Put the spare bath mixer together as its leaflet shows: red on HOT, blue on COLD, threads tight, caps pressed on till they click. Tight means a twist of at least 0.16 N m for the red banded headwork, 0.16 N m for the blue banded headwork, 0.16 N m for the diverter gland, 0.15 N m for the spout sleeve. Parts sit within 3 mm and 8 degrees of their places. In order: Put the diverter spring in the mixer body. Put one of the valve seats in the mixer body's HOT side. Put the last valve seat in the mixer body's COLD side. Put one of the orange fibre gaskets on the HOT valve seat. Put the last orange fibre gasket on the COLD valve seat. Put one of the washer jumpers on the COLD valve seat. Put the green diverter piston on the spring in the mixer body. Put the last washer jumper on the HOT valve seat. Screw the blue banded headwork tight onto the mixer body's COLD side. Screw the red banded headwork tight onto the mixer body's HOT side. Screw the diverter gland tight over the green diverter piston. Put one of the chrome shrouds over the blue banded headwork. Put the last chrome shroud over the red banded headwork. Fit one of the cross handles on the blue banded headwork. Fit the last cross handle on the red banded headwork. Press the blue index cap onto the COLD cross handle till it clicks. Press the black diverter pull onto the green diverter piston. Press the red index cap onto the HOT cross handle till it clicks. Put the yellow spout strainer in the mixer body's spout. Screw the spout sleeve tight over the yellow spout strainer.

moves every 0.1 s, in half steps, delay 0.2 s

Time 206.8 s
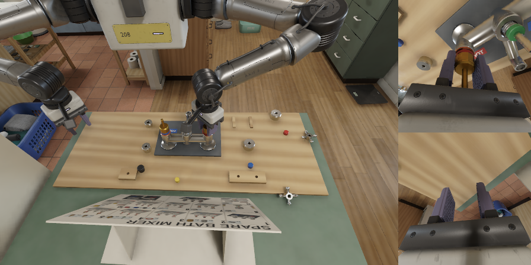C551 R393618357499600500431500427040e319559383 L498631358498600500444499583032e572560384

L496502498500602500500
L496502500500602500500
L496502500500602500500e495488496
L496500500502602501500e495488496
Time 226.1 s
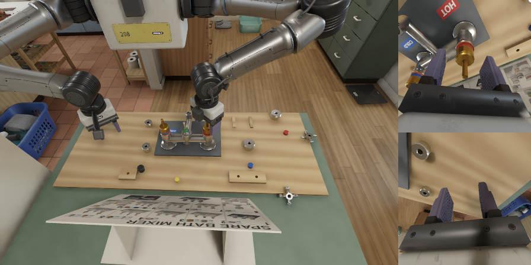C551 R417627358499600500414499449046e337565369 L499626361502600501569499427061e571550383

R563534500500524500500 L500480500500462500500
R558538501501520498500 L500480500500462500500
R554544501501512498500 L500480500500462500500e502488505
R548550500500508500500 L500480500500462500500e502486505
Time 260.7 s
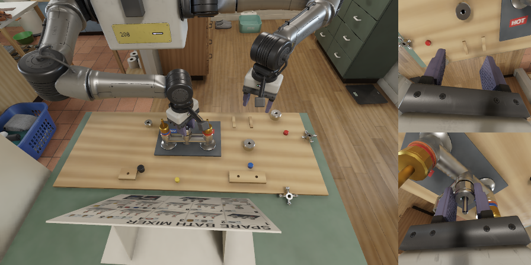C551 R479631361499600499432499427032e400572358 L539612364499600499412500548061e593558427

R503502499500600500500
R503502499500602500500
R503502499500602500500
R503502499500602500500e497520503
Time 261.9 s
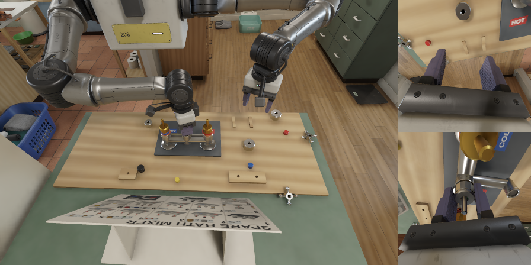C551 R482631360500600501481499598032e399579359 L539612364499600499412500548061e593558427

R502500501500600500500e498524506
R500500500500600500500e497526507
R500500500500600500500
R500500500500600500500
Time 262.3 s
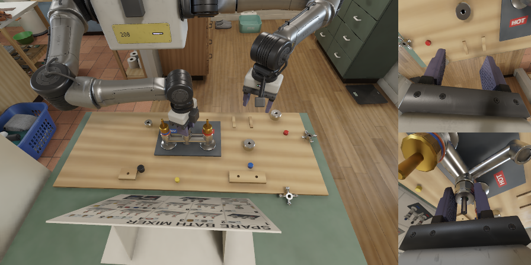C551 R482631359500600501553499585032e399583360 L539612364499600499412500548061e593558427

R500500500500600500500
R502500501500600500500
R502500501500600500500
R502500501500600500500
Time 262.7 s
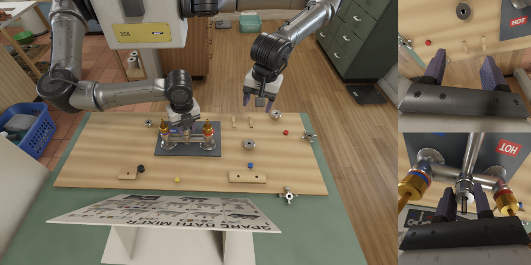C551 R481631358501600500596499526032e399588362 L539612364499600499412500548061e593558427

R502500501500600500500
R502500501500600500500
R502500501500596500500
R502500501500578500500e504528512
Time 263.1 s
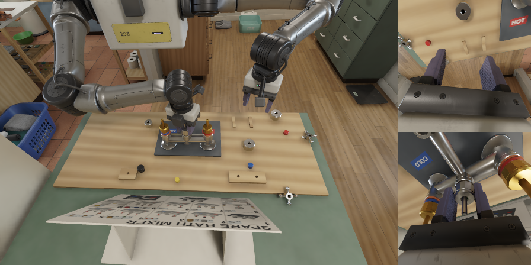C551 R479631358501600500589499454032e399593363 L539612364499600499412500548061e593558427

R502500501500558500500
R502498501500532500500
hold
hold
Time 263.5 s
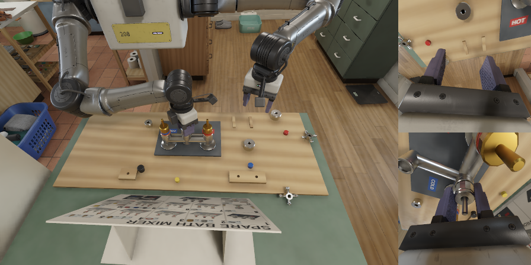C551 R478631359500600499547499412032e400598366 L539612364499600499412500548061e593558427

R502498501500500500514
R502498501500500500512
hold
R500500500
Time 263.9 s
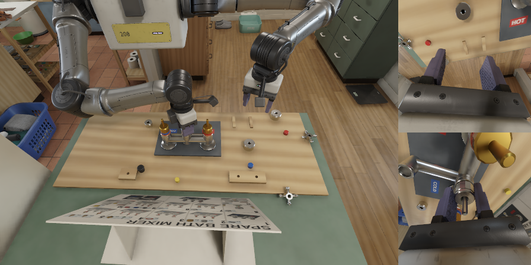C551 R478631359500600499543499410032e400598366 L539612364499600499412500548061e593558427

hold
hold
R500500500500496500500
R500500500500478500500
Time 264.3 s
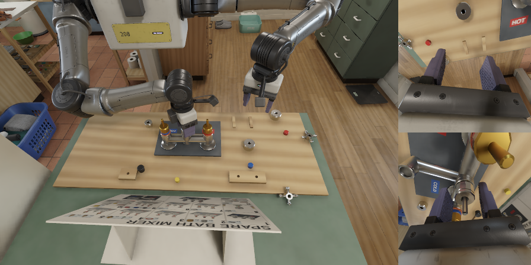C551 R479631359500600499543499410046e400598366 L539612364499600499412500548061e593558427

R500500500500456500500
R498500499500430500500
R499500497500410500500
R500500500500400500500
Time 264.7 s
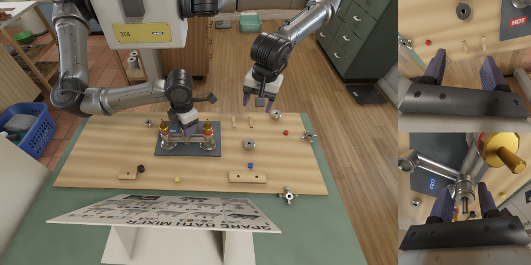C551 R479631359500600499558499418044e399597365 L539612364499600499412500548061e593558427

R500500500500398500500
R498500499500400500500
R499498497500400500500
R500498500500398500500
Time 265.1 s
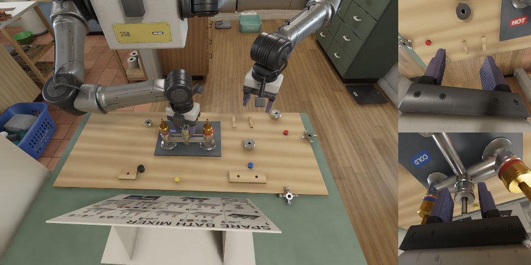C551 R480631358501600499597499476044e399591363 L539612364499600499412500548061e593558427

R502500501500398500500
R500500500500398500500
R500500500500398500500
R500500500500398500500
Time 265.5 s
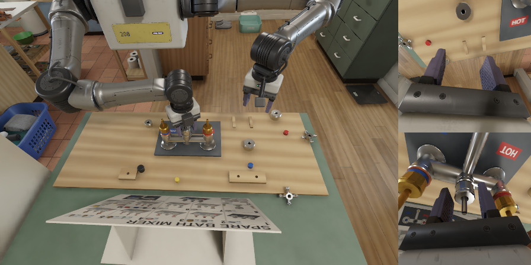C551 R481631358501600500587499550044e399586361 L539612364499600499412500548061e593558427

R500498500500400500500
R500498500500400500500
R500500500500400500500
R499500502500398500500
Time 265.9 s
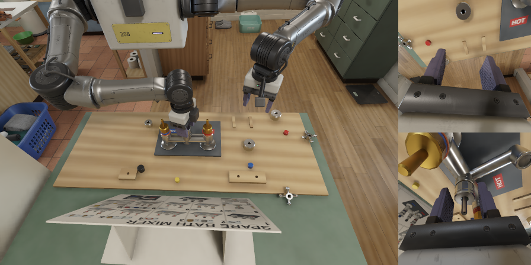C551 R482631359500600500528499596044e399581360 L539612364499600499412500548061e593558427

R500500500500398500500
R500500500500400500500e501494498
R500500500502400501500
R500500500500398500500
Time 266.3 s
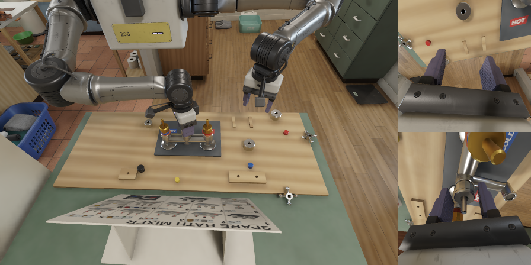C551 R482631361500600500454500589044e399577359 L539612364499600499412500548061e593558427

R501500498500402500500
R502500501500420500500
R502500501500442500500
R502500501500468500500
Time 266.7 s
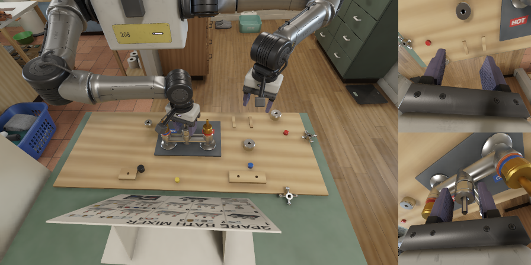C551 R481631362499600500406499534044e399575359 L539612364499600499412500548061e593558427

R500500500
hold
hold
R500500500500500500491
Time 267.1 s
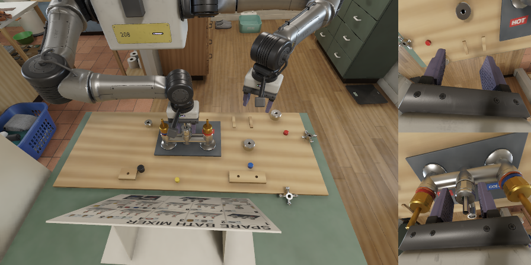C551 R481631362499600500400499507044e399574359 L539612364499600499412500548061e593558427

hold
hold
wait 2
R500500500500500500491
hold
